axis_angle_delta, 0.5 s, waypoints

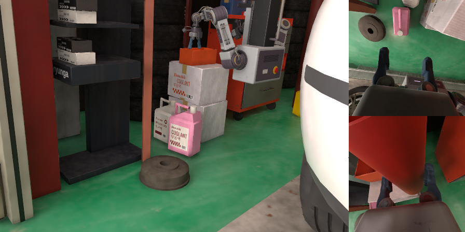R 422 -209 768, 87 0 -49, 0 -100 0, 69. L 346 218 719, 0 0 -100, 0 -100 0, 72. Base. Camera -1062 1650 923, 70 -64 -32, -66 -75 6

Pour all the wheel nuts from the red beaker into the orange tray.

right position: 3.7 0.2 0.1; rotation: -0.96 -0.03 0.27 15.7; gripper: 6.1
base: 0.0 0.0 0.0
